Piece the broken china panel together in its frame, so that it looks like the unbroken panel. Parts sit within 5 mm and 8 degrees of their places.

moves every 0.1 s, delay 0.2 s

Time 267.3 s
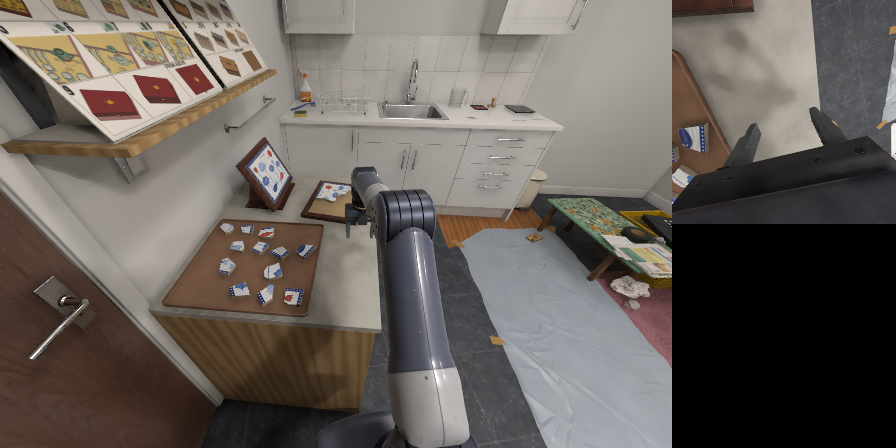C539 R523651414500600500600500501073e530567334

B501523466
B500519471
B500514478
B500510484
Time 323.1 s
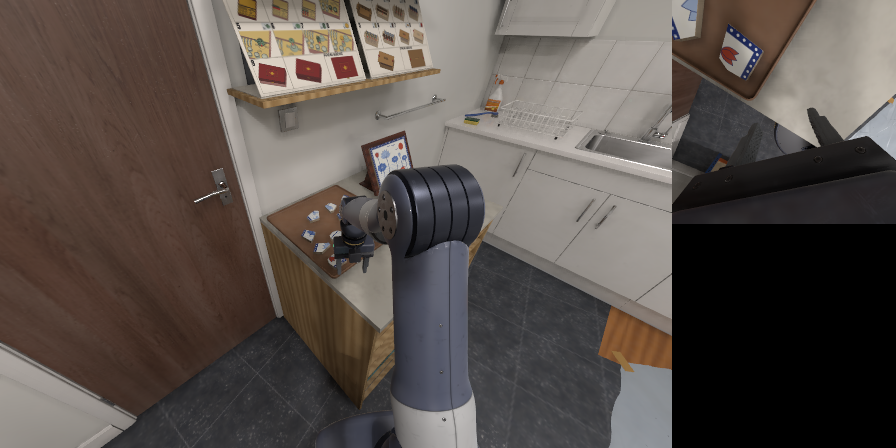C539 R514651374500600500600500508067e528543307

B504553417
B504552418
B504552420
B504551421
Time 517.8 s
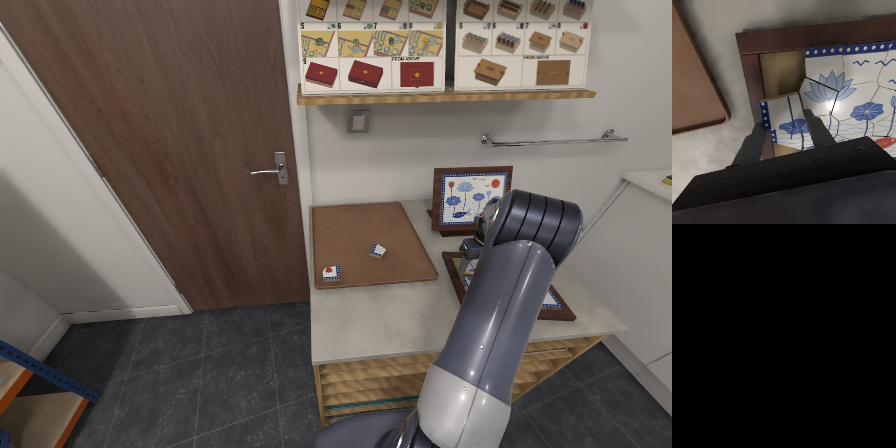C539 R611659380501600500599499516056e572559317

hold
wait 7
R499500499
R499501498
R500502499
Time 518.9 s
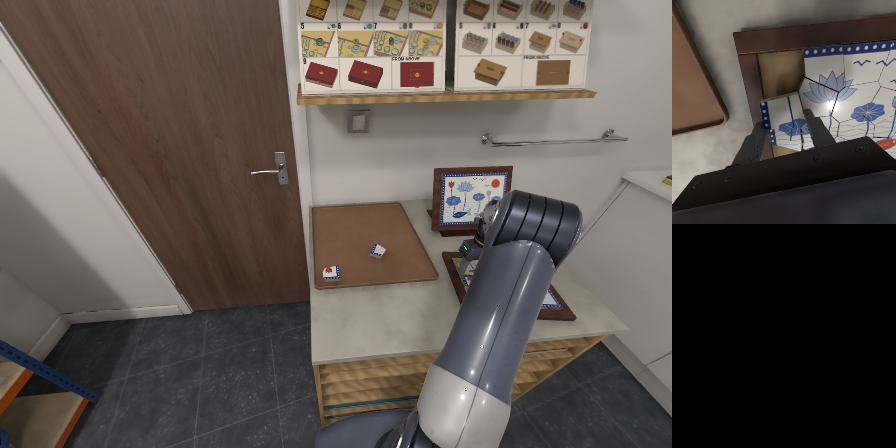C539 R611659380501600500599499516056e572559318

R500502499
R500503499
R500503499
R501503499
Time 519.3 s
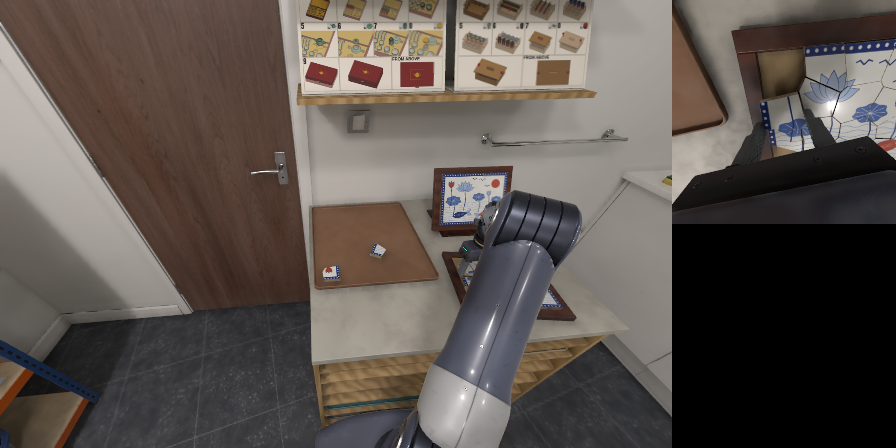C539 R611661380501600500599499516056e572560318

R501502499
R501501498
R501501498
R501500498
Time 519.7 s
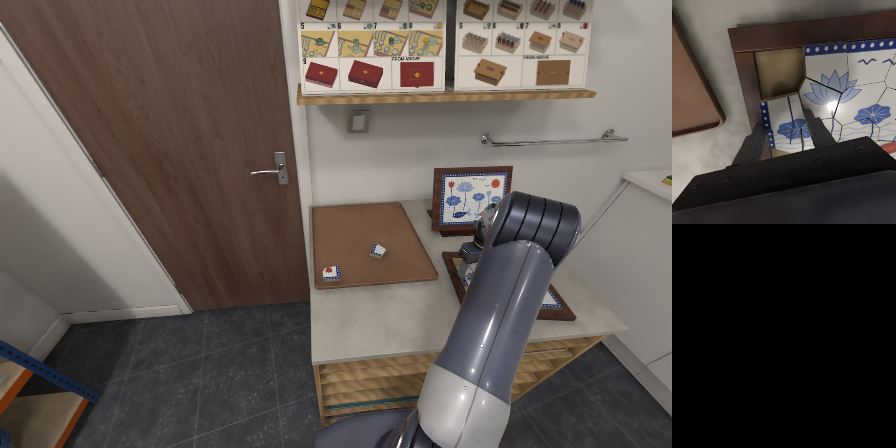C539 R611662380501600500599499516056e572560318

hold
R500500499
hold
hold
hold
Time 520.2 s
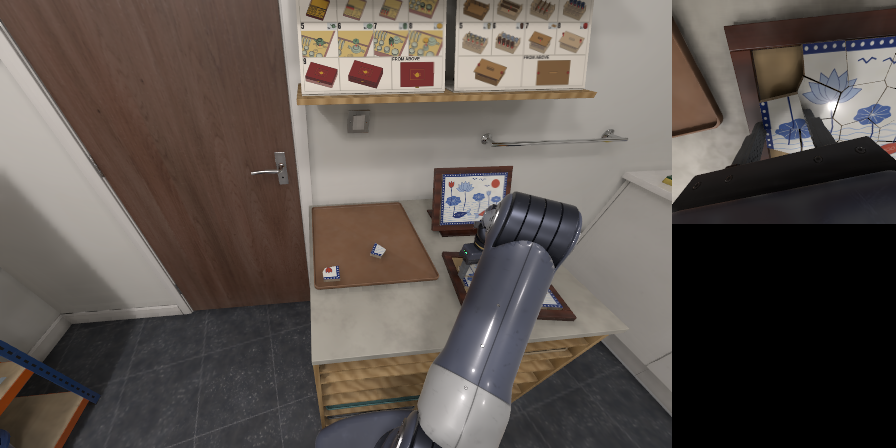C539 R612663380501600500599499516056e573561318

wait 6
R500499499500500500515
R500499499500500500509
hold
hold
R499499499
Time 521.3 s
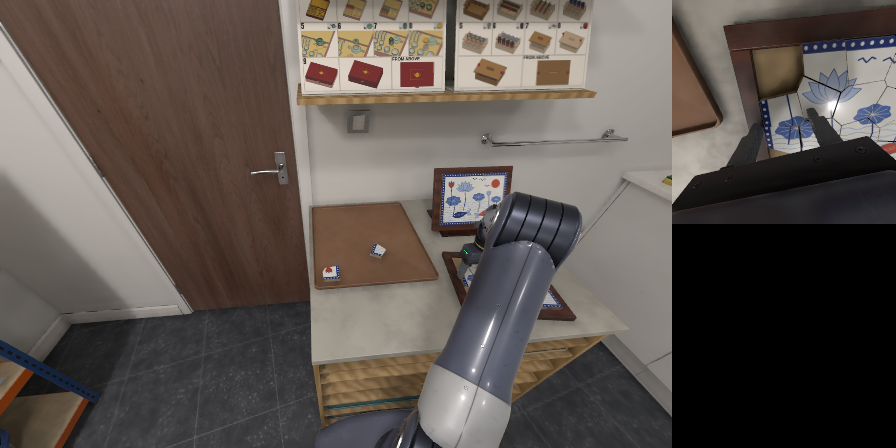C539 R612662380501600500599500516065e573561318

R499497499
R499493500
R499489500
R499486500
R500485500
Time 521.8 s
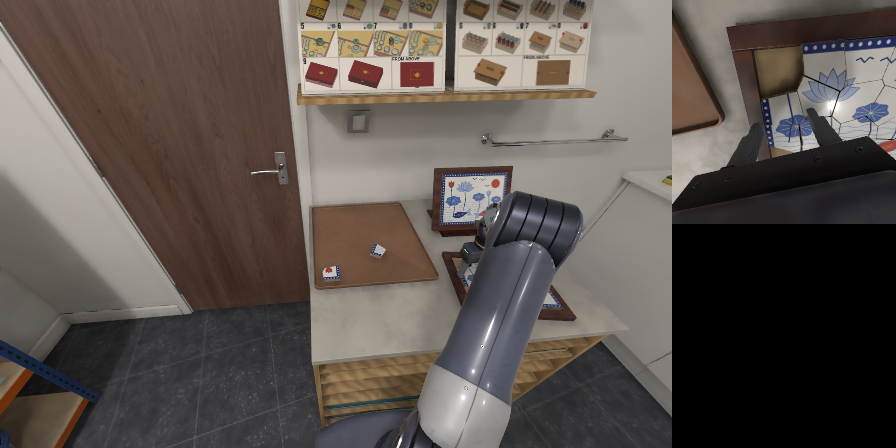C539 R611660380501600500599500516065e572560317

R500488500
R500492500
R500496499
R500498499
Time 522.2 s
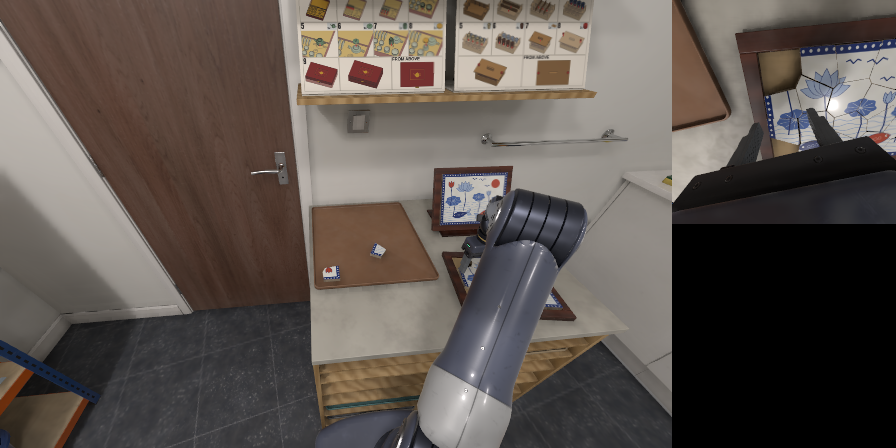C539 R611655380501600500599499516065e571558316

hold
hold
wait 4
R496499499500500500507
R490499500
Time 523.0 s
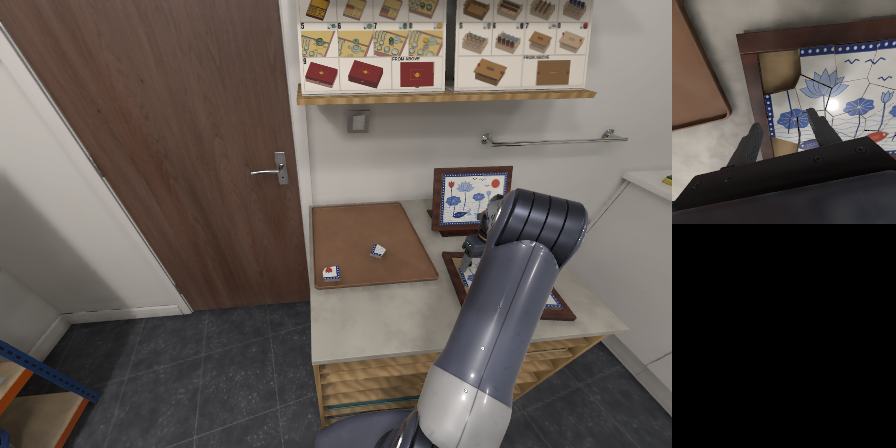C539 R612655380501600500599500516065e571558316

R481499500
R472498500500501500500
R461498500
R454499500500501500500
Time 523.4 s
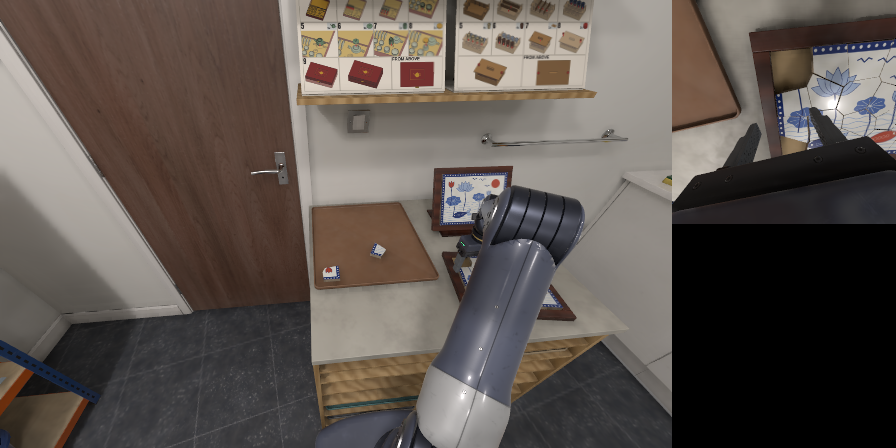C539 R604655380501600499599500515072e567555316

R451499501500501500500
R449498503500501500500
R448498503501502500500
R447499502
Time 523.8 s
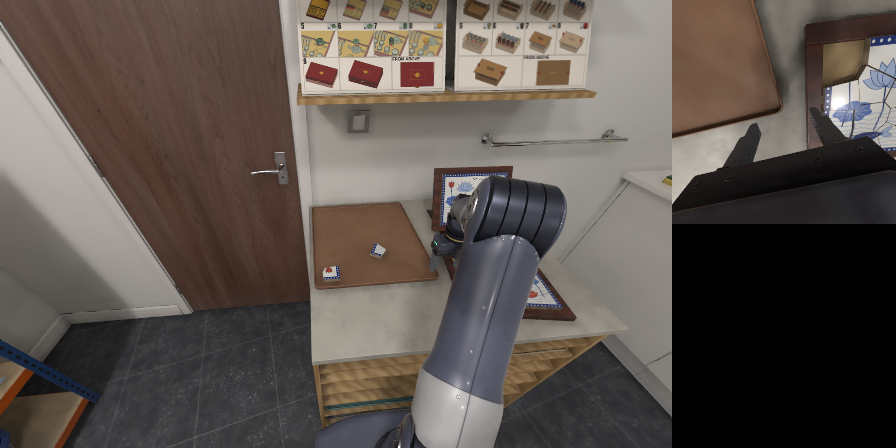C539 R582654381501600499599499514072e557550314

R446499502500501501500
R445499502
R448499501500501500500
R449499502500502500500
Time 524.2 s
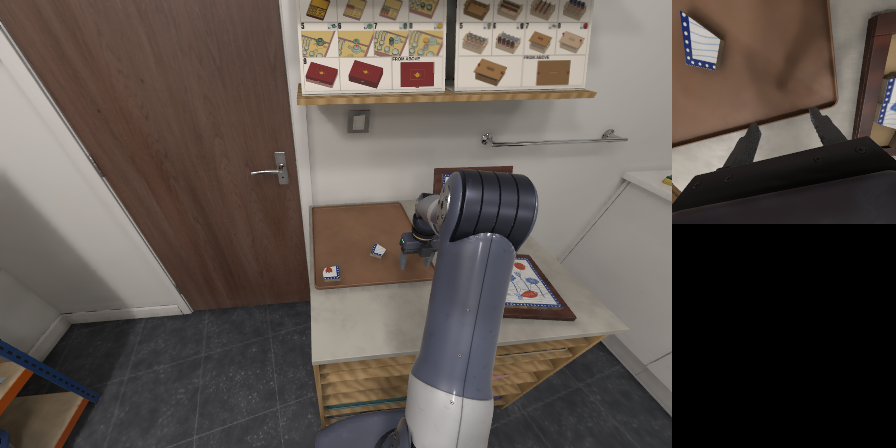C539 R559654382501600500599499512072e546548313

R448499503
R446499503500501501500
R447500502500501501500
R449502501500501501500
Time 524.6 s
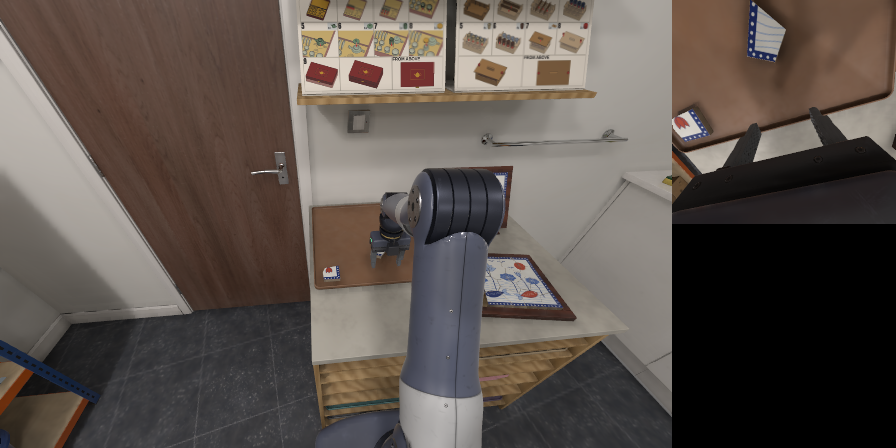C539 R536654384501600500600499509072e536547314

R453503501
R456504502500501500500
R461505502
R466507501
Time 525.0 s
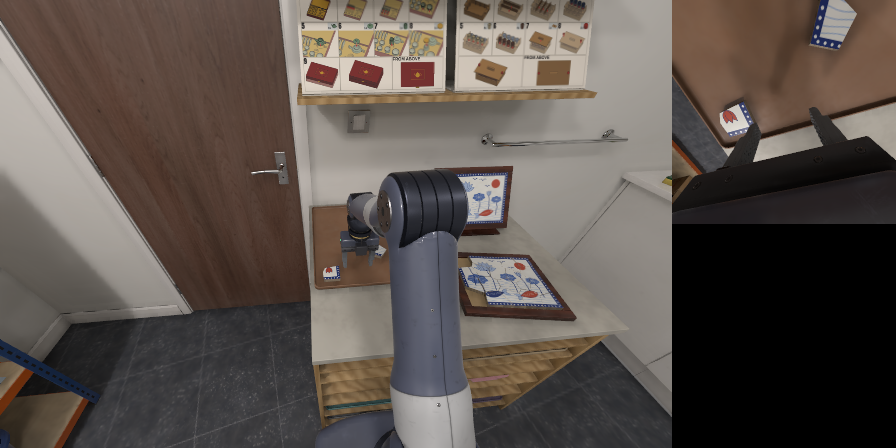C539 R514655385501600499600499508072e526549316

R472508501
R478508501
R483508501
R488507500
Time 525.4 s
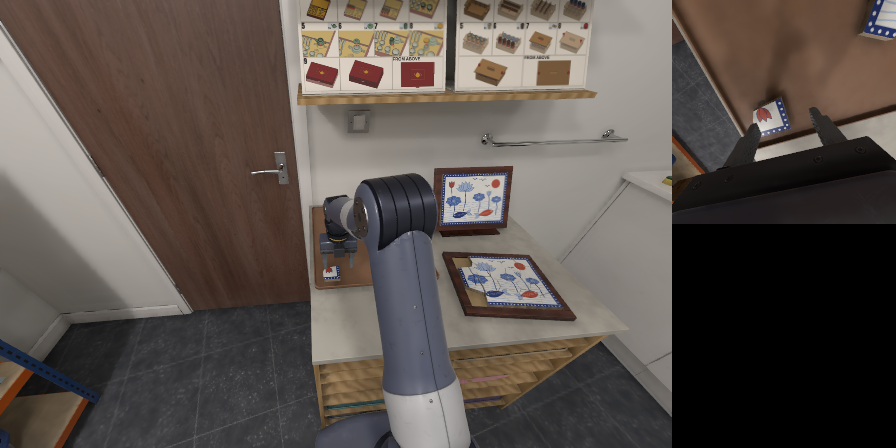C539 R501659385502600499600499508072e520553318

R494506500
R498504500
R499502500
R500501499
